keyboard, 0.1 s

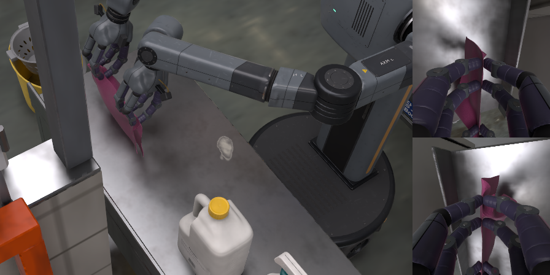R -189 1456 1222, -28 94 -19, 78 34 53, 0, tips 22 -4 177, 22 12 175, -22 10 176, -22 -7 177. L -90 1457 1073, -28 94 -19, -78 -34 -53, 0, tips 21 10 176, 22 -8 176, -22 -10 176, -22 8 177. Camera 2453, 6 82 57, 100 -7 0

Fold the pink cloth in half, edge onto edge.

-
